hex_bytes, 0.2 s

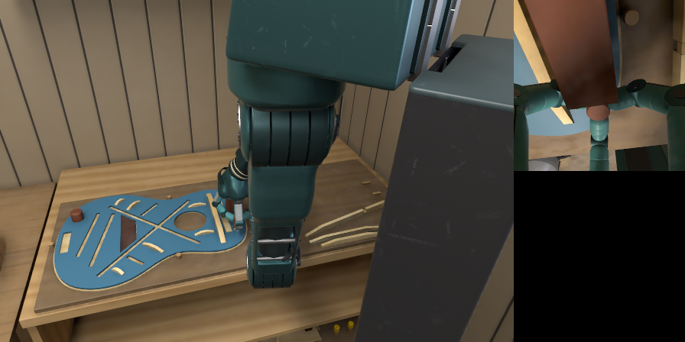R -46 626 773, 1 100 -3, 92 -2 -40, 16, tips 0 -17 136, 13 8 136, -14 8 136. Base. Camera 665, 0 52 85, 100 0 0

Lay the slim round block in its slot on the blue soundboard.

80B7FF8378017ED7FFFE28008008008008008007FA7EF7FC800800800
